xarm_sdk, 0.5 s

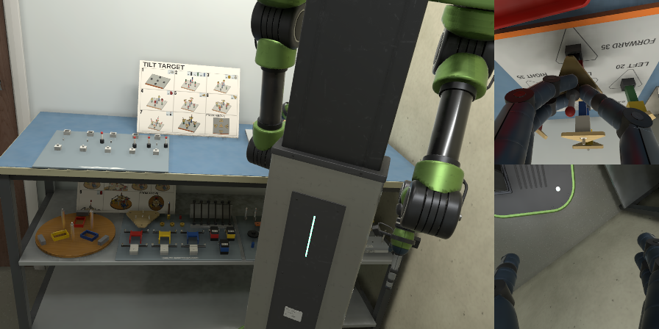R 128 -221 758, 21 0 -98, 98 0 21, 126, tips 0 -75 146, 12 74 147, -12 74 147. L 517 255 943, 44 14 -89, -24 97 4, 2, tips 0 10 144, 12 -7 146, -12 -11 145. Base. Camera -1010 -96 1509, 86 28 -42, 36 -93 12
right.set_servo_cartesian([127.6, -221.3, 757.8, 168.1, 0.0, 90.2])
right.set_gripper_position(850)
right.move_thumb(0.0, -74.9, 145.6)
right.move_index(11.5, 73.7, 146.7)
right.move_middle(-11.5, 73.7, 146.7)
left.set_servo_cartesian([517.1, 255.1, 942.6, 177.7, 27.3, -166.9])
left.set_gripper_position(16)
left.move_thumb(0.0, 10.4, 144.4)
left.move_index(11.5, -7.5, 145.6)
left.move_middle(-11.5, -10.7, 145.3)
base.move(0.0, 0.0, 0.0)

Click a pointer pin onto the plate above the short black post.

right.set_servo_cartesian([127.3, -221.3, 758.0, 168.0, 0.0, 90.2])
right.move_index(11.5, 73.6, 146.8)
right.move_middle(-11.5, 73.6, 146.8)
left.set_servo_cartesian([520.5, 256.9, 933.0, 177.4, 27.2, -167.4])
left.set_gripper_position(0)
left.move_thumb(0.0, -3.1, 138.2)
left.move_index(11.5, 1.8, 141.1)
left.move_middle(-11.5, -0.5, 141.1)
